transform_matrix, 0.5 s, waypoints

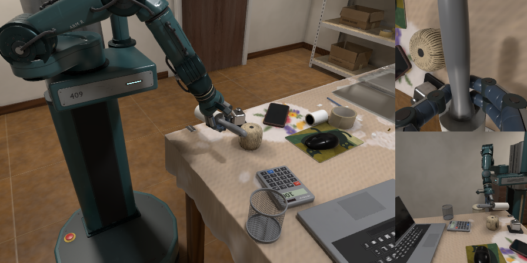R 278 335 106, 2 49 -87, 12 -87 -49, 11, tips 0 -13 121, 10 11 122, -10 13 123. Camera 898 -113 596, -72 41 -56, 50 87 0
matrix: 0.993 0.118 0.021 0.278 0.093 -0.866 0.492 0.335 0.076 -0.487 -0.870 0.106; gripper: 0.011; thumb: 0.000 -0.013 0.121; index: 0.010 0.011 0.122; middle: -0.010 0.013 0.123

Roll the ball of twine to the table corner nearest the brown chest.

matrix: 0.936 -0.022 0.351 0.334 -0.190 -0.872 0.452 0.386 0.296 -0.490 -0.820 0.156; gripper: 0.000; thumb: 0.000 0.014 0.104; index: 0.010 -0.012 0.111; middle: -0.010 -0.011 0.110
